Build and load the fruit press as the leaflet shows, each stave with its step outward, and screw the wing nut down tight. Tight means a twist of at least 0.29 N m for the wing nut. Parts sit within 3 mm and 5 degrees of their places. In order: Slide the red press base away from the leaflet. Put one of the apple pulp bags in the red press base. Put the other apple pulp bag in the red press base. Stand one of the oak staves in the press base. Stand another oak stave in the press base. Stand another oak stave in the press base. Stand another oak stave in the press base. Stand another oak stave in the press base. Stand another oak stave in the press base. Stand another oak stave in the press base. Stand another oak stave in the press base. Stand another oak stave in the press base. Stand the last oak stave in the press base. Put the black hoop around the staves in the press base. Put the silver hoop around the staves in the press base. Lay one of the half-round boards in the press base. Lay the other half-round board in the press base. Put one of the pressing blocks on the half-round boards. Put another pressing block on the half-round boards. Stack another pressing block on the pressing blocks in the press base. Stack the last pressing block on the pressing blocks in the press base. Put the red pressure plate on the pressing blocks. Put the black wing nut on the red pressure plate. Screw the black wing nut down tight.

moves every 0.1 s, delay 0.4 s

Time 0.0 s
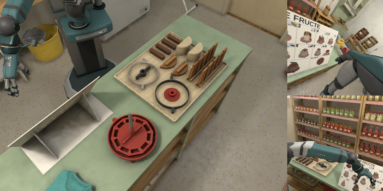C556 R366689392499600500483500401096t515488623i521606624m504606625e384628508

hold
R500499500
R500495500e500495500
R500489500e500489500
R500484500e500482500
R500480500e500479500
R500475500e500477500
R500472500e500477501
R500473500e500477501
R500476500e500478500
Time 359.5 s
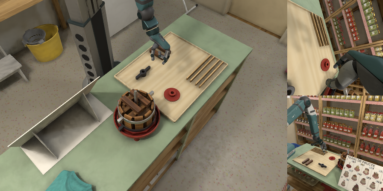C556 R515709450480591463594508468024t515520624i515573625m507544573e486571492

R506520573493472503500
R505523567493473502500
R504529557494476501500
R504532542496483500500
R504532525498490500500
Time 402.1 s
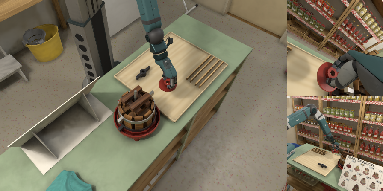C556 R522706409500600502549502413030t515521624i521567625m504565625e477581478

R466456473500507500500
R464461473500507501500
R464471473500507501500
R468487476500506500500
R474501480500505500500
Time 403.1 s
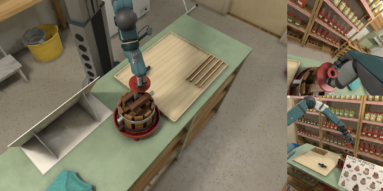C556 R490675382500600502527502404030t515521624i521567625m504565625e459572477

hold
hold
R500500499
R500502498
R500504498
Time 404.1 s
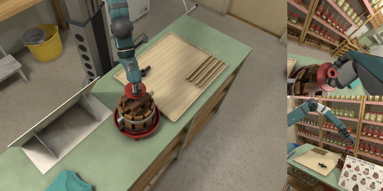C556 R488680380499600502525502403030t515521624i521567625m504565625e459575475

hold
hold
R500500501
R501502502
R501503502
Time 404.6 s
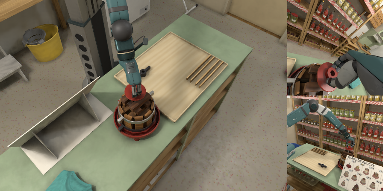C556 R488682379499600502525502403030t515521624i521567625m504565625e459576474

R500504501
R499504500
R499504499
R499504499
R500504500
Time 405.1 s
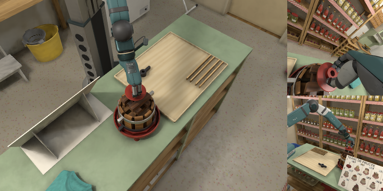C556 R488683380499600502525502403030t515521624i521567625m504565625e459576474

R500505500
R500506500
R499505500
R499504500
R499504500
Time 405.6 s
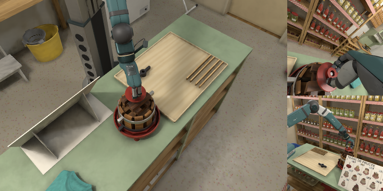C556 R488686380499600502525502403030t515521624i521567625m504565625e460578473

R500505500
R500505500
R499505500
R499504500
Rt500516496i499488496m501496499
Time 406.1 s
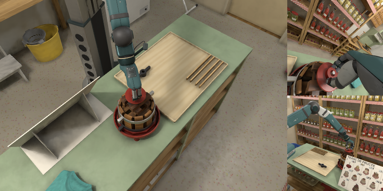C556 R488689380499600502525502403030t516521624i521567625m504564625e460580472

hold
hold
R500500500
R500503500t499513498i499492498m500498500
Rt500504500i500497500m500499500
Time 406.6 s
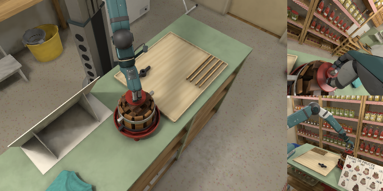C556 R488691380499600502525502403030t516521624i521566625m504564625e460581471

Rt500499500i500501500m500501500
Rt500497500i500503500m500503500
Rt500496500i500505500m500506500
Rt500493500i500511500m500513500
Rt500496500i500511500m500511500
Rt500501500i500509500
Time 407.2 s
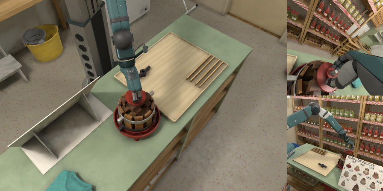C556 R488692380499600502525502403033t515518625i521567625m504565625e460582471

Ri500503500
hold
R500499500i500499500
R501492500i500498500
R501482500
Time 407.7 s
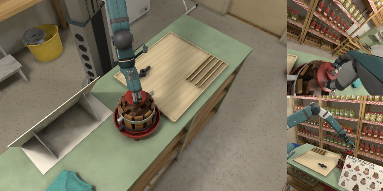C556 R487692380499600502525502403050t515514625i521580625m504578625e460582471

R500472499
R499467500
R501469509
R503477523500499500500
R505494539500497500500
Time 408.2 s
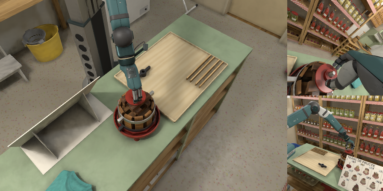C556 R488686380499600502525502403048t515516625i521578625m504578625e460578473

R506512550500496500500t500499500
R506527557500496500500
R506535560500495500500i500501500
R506538560501495500500
R506538558501495500500t500499500m500501500
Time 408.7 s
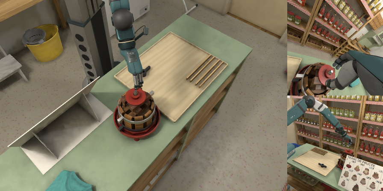C556 R489679394500600501529501404048t515516625i521578625m504578625e459566482

R506539556501495500500
R505540555501494500500
R506541555501494500500
R507543554501493500500
R506547549500493500500
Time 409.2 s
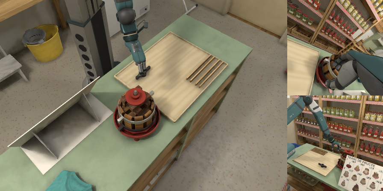C556 R492697423499600501537501407049t515515625i521579625m504579625e464565484

R505550542500494500500
R503546529501496500500
R502538517
R502528506
R502521502
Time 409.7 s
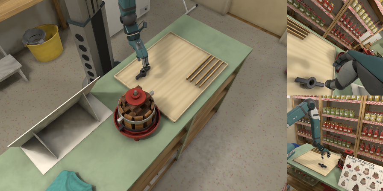C556 R494721449499600501547501412050t515515625i521579625m504579625e475580478

R502512499
hold
R500500500
hold
hold
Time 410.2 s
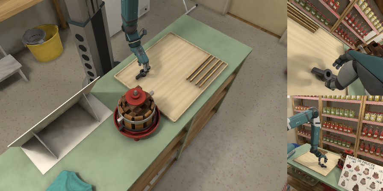C556 R495735453499600502548502413050t515515625i521579625m504579625e480593473

hold
R501504499
R502509499t500502500i500499500m500499500
R502514499500499500500t500501500
R503516500
R502513500t500505500i500497500m500498500
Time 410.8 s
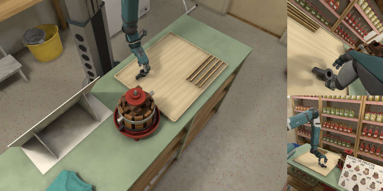C556 R495735453499600502548502412050t515515625i521579625m504579625e480594472

R501510500t500501500i500499500m500499500
R500505500t500507499i500495500m500497500
Rt500500499i500499500m500499500
R500500500t500499500m500499500
Rt500499500i500495500m500495500
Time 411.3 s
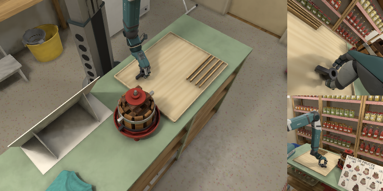C556 R496742453499600502549502413044t515518625i521577625m504577625e481601471

Rt500499500i500495500
Ri500495500m500495500
Ri500495500m500495500
Ri500495500m500495500
Ri500495500m500495500
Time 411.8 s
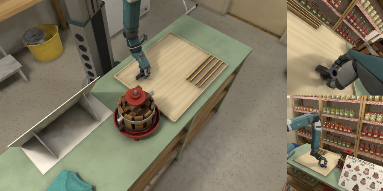C556 R496742453499600502549502413039t515518624i521571625m504572625e481601471

Ri500499500m500495500
Rt500504500i500497499m500499499
Rt500511499i500493498m500498498
Rt501517497i499490497m500496498
Rt501514497
Rt500510498i499492498
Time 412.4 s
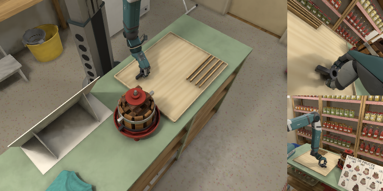C556 R496742453499600502549502413033t515518624i521566625m504566625e481601471

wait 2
R500494500
R501487500
R501477501t501511498
R501468501t501513498i500491498
R499459496500501500500t501515497i500490497m500495498
R497454488500502500500t501516497
R497449475500504500500t501518496i499487496m500492498
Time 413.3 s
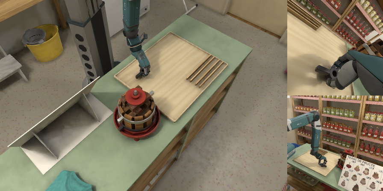C556 R496738453499600502549502413031t515520624i521565625m504566625e481597472

R498447464500505500500
R497448456500506500500
R494452452500506500500
R493454450500506500500
R492455449500505500500
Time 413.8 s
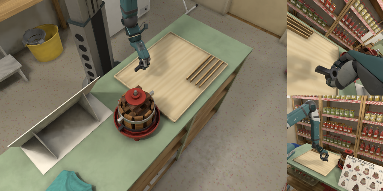C556 R495714444499600501545502411030t515520624i521564625m503565625e473574480

R493455449500505500500
R493456448500505500500
R493457448500505500500
R492459447499504500500
R492465447499504500500
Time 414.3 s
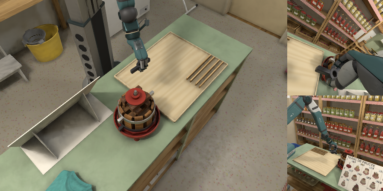C556 R493691419499600502536502407030t515520624i521564625m503565626e463563487

R494473447499504500500
R495488452500503500500
R495503460500502500500
R495513474499502500500
R496515485
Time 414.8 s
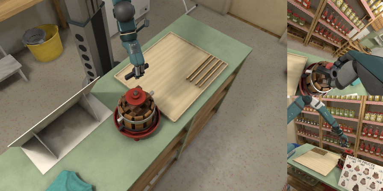C556 R490673392500600502528502404030t515520624i521564625m503565626e459565484

R498510495
hold
hold
hold
hold
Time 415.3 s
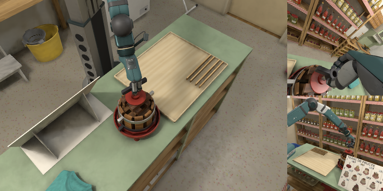C556 R488677379499600502525502403030t515520624i521564625m503565626e459574475

hold
R500503500
R501507501
R501509502
R501508502
hold
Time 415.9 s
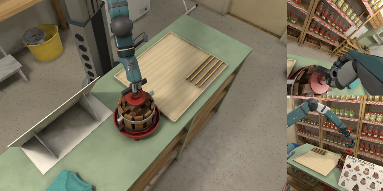C556 R488678379500600501525501403030t515520624i521564625m503565626e459574475

hold
hold
hold
hold
R501499501
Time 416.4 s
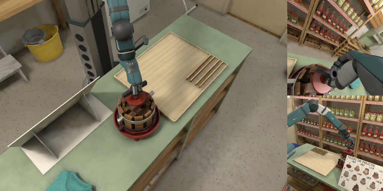C556 R488682380500600502525502403030t515520624i521564625m503565626e459576474

R502500502
R501501502
R501501501
hold
hold
R500500501
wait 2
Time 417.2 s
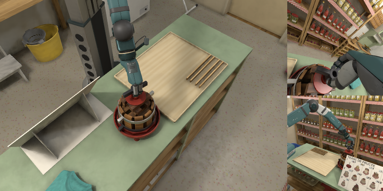C556 R489682380500600501526501403030t515520624i521564625m503565626e460576474

R500501501t500509499i500494499m501497499
Rt500499500i500499500m500499500
Rt500498500i500502500m500502500
Rt500496500i500504500m500504500
Rt500492500i500513500m500513500
Rt500494500i500514499m500513499
R500499500t501500500i500508499m500508499
Ri500502500m501501500
R500495500t500503500
R501487501
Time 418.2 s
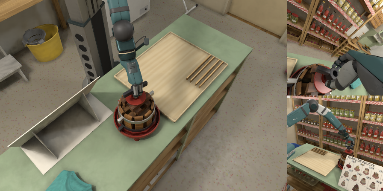C556 R489683380500600502526502403049t515513624i521576626m503577626e460576474

R500481496t500505500i500495500m500495500
R497479487t500505500m500494500
R495486479500501500500i500495500m500494500
R495496476500502500500t500504500i500495500m500494500
R496506480t500504500i500495500m500494500
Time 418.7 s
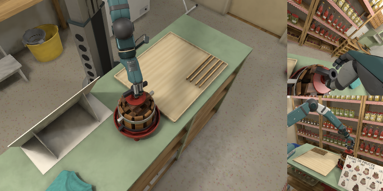C556 R489678380500600501526501403046t515516624i521577626m504577626e459574476

R497511489500501500500t500504500i500494500m500494500
R495514497t500504500i500494500m500494500
R492513501500501500500t500504500i500494500m500494500
R484514507500502500500i500494500m500494500
R476513515500503500500t497503501i500494500m500494500
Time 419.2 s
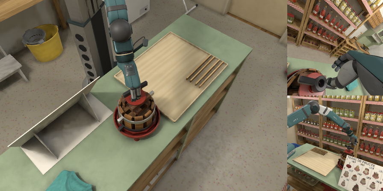C556 R487677371500600502524502403030t515523624i521569626m504567626e459580471

R474512527500503500500t494501501i500494500m500494500
R481512539t491499501i500494499m500494499
R494512543500498501500t490497502i500494500m500494500
R511512541501495501500t491494503i500495500m500495500
R526512530501493501500t494492504i500499500
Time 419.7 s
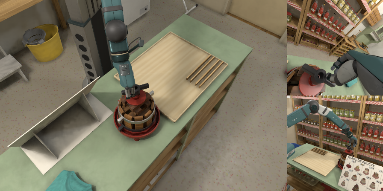C556 R480678376500600501520501402008t525535623i521559626m504557626e456575474

R539513518502492501500t494495503
R545512501502492501500t495499502
R541502483500494500500t499504501
R528501470t500505500
R514501460500500500500t500505499i500499499
